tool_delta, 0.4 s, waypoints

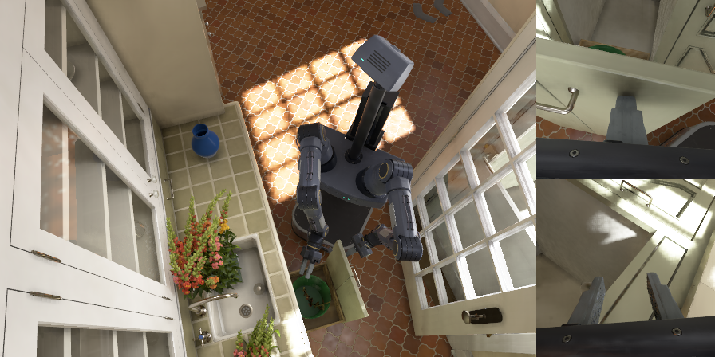R 102 1659 282, -34 34 -88, 43 -77 -47, 46. L 325 1739 391, -65 70 -28, -39 0 92, 0. Camera 2443, -4 90 43, 100 4 0

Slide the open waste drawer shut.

R426542441503483554500 L559512561500511500501
